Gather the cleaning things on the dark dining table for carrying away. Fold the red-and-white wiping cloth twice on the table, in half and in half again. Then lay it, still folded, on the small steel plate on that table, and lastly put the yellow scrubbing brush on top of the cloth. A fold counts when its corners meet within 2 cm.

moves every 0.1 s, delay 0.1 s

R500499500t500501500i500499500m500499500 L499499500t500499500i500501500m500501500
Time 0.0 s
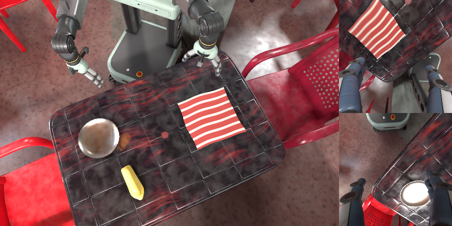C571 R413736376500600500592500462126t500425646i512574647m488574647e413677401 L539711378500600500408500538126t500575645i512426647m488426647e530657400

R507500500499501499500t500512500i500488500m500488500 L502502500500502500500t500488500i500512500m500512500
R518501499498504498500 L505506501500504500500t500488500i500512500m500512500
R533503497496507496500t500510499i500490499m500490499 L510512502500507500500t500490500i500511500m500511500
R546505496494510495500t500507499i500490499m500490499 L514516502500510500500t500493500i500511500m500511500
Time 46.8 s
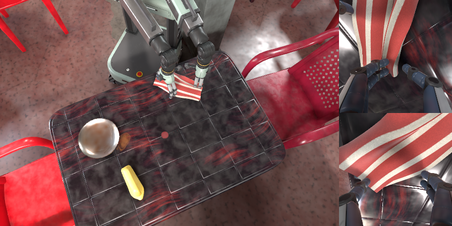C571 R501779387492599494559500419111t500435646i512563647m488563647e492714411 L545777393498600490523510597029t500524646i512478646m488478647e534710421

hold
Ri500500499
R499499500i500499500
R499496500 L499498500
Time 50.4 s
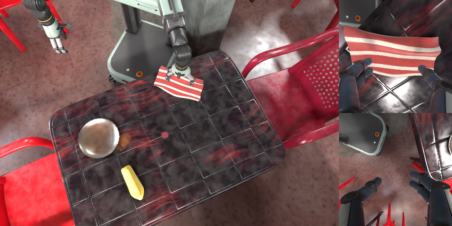C571 R386724414500600500508500400060t500461646i512538647m488538647e391668437 L520769390500600500594500466100t500559645i512442647m488442646e514704414

L499500500
hold
hold
hold
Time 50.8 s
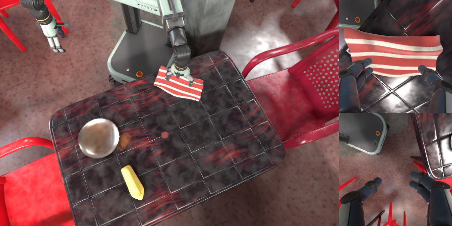C571 R385724414500600500508500400060t500461646i512538647m488538647e391668437 L519770390500600500594500465100t500559645i512442647m488442646e513704414

hold
hold
hold
L498508501500499500500
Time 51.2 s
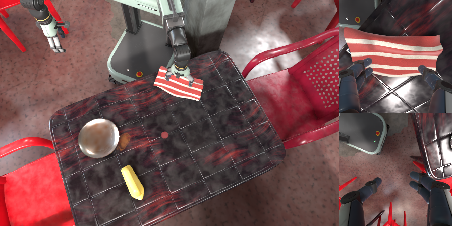C571 R385724414500600500508500400060t500461646i512538647m488538647e391668437 L519770390500600500594500465100t500559645i512442647m488442646e513704414

L497516502500498500500
L497519503500497500500
L498515502
L498510501
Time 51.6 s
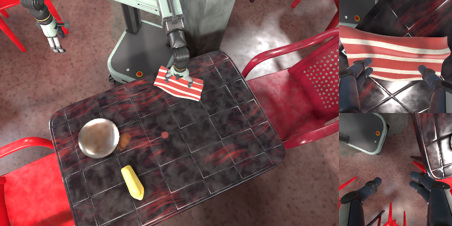C571 R385724414500600500508500400060t500461646i512538647m488538647e391668437 L519775391500600500595500468100t500559645i512442647m488442646e513708414

L499507500
L499505500
L500505500
hold
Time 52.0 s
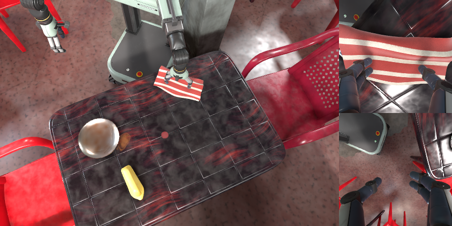C571 R385724414500600500508500400060t500461646i512538647m488538647e391668437 L518778391500600500595500468100t500559645i512442647m488442646e513711414

hold
hold
hold
hold
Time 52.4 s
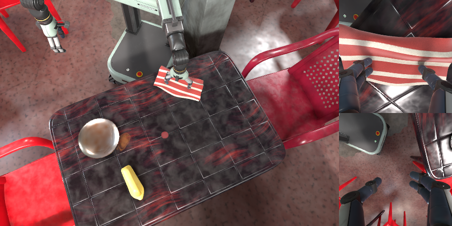C571 R385724414500600500508500400060t500461646i512538647m488538647e391668437 L518779391500600500595500468100t500559645i512442647m488442646e513711414

L499500500
L499502500
hold
L500502500
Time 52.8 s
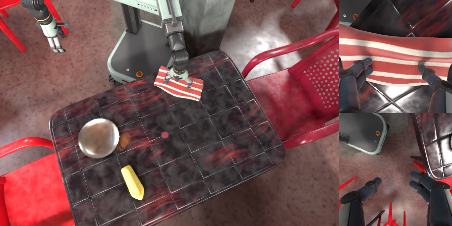C571 R385724414500600500508500400060t500461646i512538647m488538647e391668437 L518779391500600500595500468100t500559645i512442647m488442646e513712414

L500501500
L500502500
hold
L500502500
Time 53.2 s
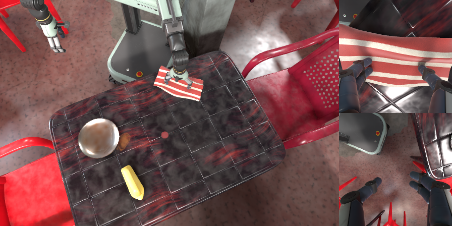C571 R385724414500600500508500400060t500461646i512538647m488538647e391668437 L518780391500600500595501468100t500559645i512442647m488442646e513712414

L500503500
Lt500501500
Lm500501501
hold
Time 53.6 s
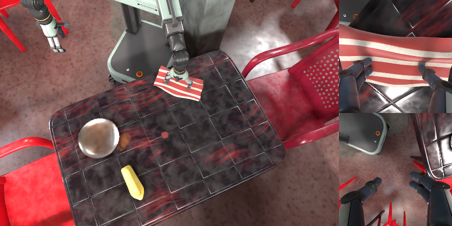C571 R385724414500600500508500400060t500461646i512538647m488538647e391668437 L518780391499600500595501468100t500559645i512442646m488441646e513712414

hold
hold
L500503500500499500500
Li500501500
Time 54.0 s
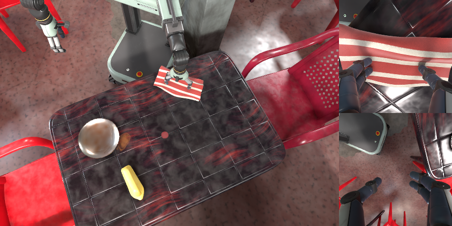C571 R385724414500600500508500400060t500461646i512538647m488538647e391668437 L518780391499600500595501468100t500559645i512442647m488442647e513712414

L500504500t500496501i500504501m500503501
Lt500486501i500511501m500511501
Lt500477501i500517501m500518501
Lt500475500i500519501m500520501
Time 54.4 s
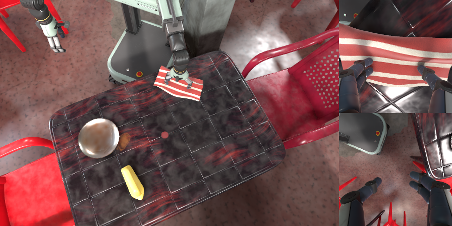C571 R385724414500600500508500400060t500461646i512538647m488538647e391668437 L518779391499600500595501469086t500551646i512448647m488448647e513712414

Lt500479499i500516500m500517500
Lt500486498i500512499m500512499
L500505500i500509499m500509499
L500504500500500500500t500491498i500514498m500513498
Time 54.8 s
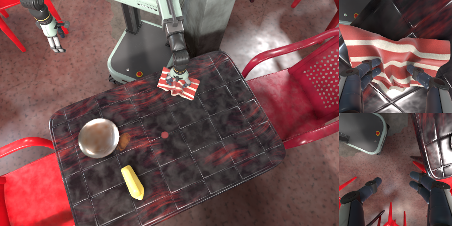C571 R385724414500600500508500400060t500461646i512538647m488538647e391668437 L518780391499600500595501469052t500531644i512462646m488462646e513712414

Lt500494499i500510499m500510499
Lt500505501i500500501m500500501
Lt500517502i500487501m500488501
Lt500520502i500484501m500485501
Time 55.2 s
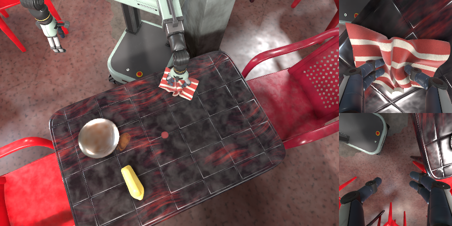C571 R385724414500600500508500400060t500461646i512538647m488538647e391668437 L518780391498600500595501469044t500530644i512469646m488468646e513712414

Lt500518501i500484501m500485501
Lt500514500i500488500m500488500
Lt500510500i500491500m500491500
Lt500507500i500493500
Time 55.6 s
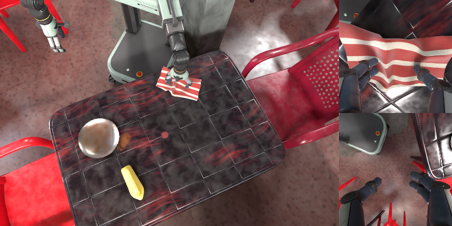C571 R385724414500600500508500400060t500461646i512538647m488538647e391668437 L518780391499600500595501469079t500549645i512453646m488453646e513712414

Lt500495500i500503500m500504500
L500504500t500483500i500513500m500513500
Lt500474498i500520499m500520499
Lt500475497i500519499m500519499
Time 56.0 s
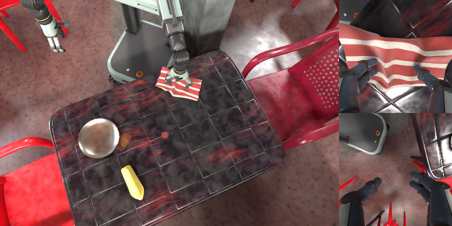C571 R385724414500600500508500400060t500461646i512538647m488538647e391668437 L518780391499600500595501469062t500539645i512460646m488460646e513712414

Lt500479496i500518498m500518498
Lt500489498i500513499m500513499
Lt500496500i500507500m500507500
L500503500500500500500t500507502i500497501m500497501
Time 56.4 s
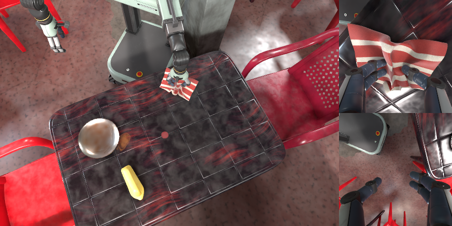C571 R385724414500600500508500400060t500461646i512538647m488538647e391668437 L518780391498600500595502469029t500521642i512475644m488475644e513712414

Lt500513503i500491502m500491502
Lt500514503i500490502m500489502
Lt500510503i500493502m500493502
L500504500501500500500t500508502i500494502m500495502
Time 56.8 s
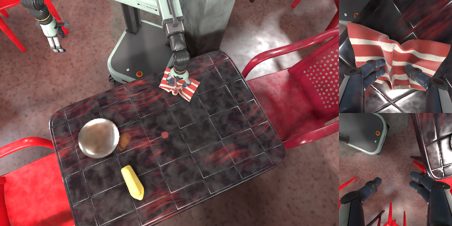C571 R385724414500600500508500400060t500461646i512538647m488538647e391668437 L518780391498600500595502469043t500530644i512470646m488469645e513712414

Lt500499501i500501501m500501501
Lt500491498i500507499m500507499
Lt500483496i500513498m500513498
Lt500479494i500517496m500517496
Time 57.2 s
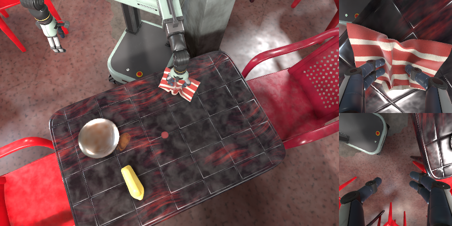C571 R385724414500600500508500400060t500461646i512538647m488538647e391668437 L518780391498600500595502469038t500527644i512471646m488471645e513712414

L501504500500500500500t500483495i500515497m500515497
Lt500489497i500512498m500512498
L501503500500500500500t500492499i500509499m500510499
L500503500t500496500i500505500m500507500
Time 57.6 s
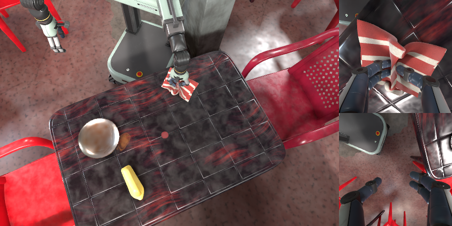C571 R385724414500600500508500400060t500461646i512538647m488538647e391668437 L518780391497600500595503469006t500509640i512488643m488485643e514713414

L500504500t500495499i500506499m500508499
L500504500500500500500t500497500i500504500m500506500
Lt500492498i500508498m500510498
Lt500491497m500511498
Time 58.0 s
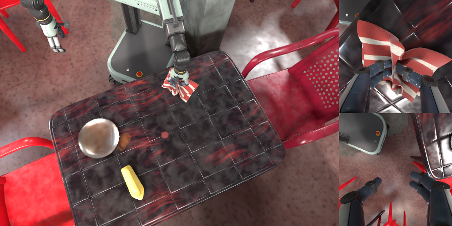C571 R385724414500600500508500400060t500461646i512538647m488538647e391668437 L518780391497600500595503469004t500509641i512489644m488487644e514713414

L501505499501500500500t500489496i500510497m500512497
Lm500512496
Lt500489495i500511496
L500505500500500500500t500489495m500512496
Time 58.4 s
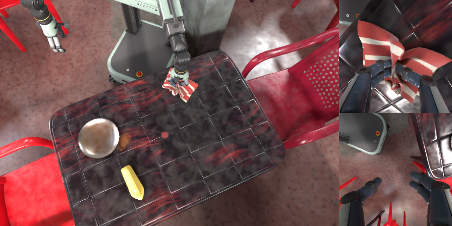C571 R385724414500600500508500400060t500461646i512538647m488538647e391668437 L518780391496600501595504469002t500508641i512489644m488488644e514713414

L500504500
hold
Lt500488495
Lm500512496
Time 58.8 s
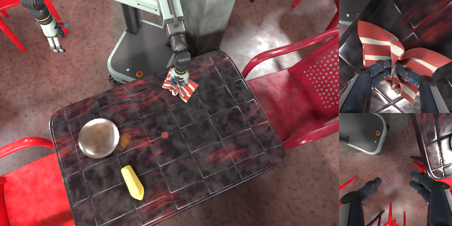C571 R385724414500600500508500400060t500461646i512538647m488538647e391668437 L518780391496600501595504469002t500508641i512489644m488488644e514712414

hold
Li500512496
hold
hold
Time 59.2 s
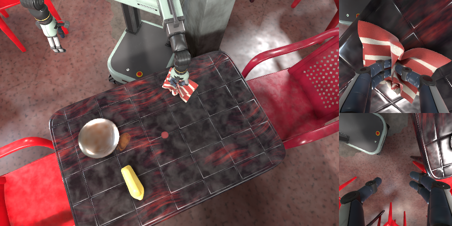C571 R385724414500600500508500400060t500461646i512538647m488538647e391668437 L518780391496600501595504469002t500508642i512489645m488488645e514712414

Lt500490495i500510496m500511496
L500505500501500500500t500498500i500504499m500504499
Lt500510503i500494501m500495501
Lt500513504i500491502m500492502
